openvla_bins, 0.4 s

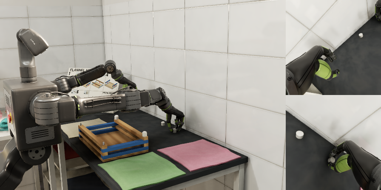R 163 176 1671, 3 98 21, 87 -13 47, 12, tips 15 31 124, 24 57 125, 6 59 125, -10 40 62, -21 39 56. L -73 23 1885, 4 98 21, -93 11 -35, 32, tips 15 -23 124, 23 -70 125, 6 -70 125, -10 -40 66, -21 -39 60. Base. Camera 549, -3 -98 -21

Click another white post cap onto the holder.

126 111 123 128 128 128 0 130 138 124 127 123 126 127 123 125 128 128 125 128 129 126 128 128 128 128 128 128 86 128 128 128 128 128 128 128 128 128 128 128 128 128 128 128 128 128 128
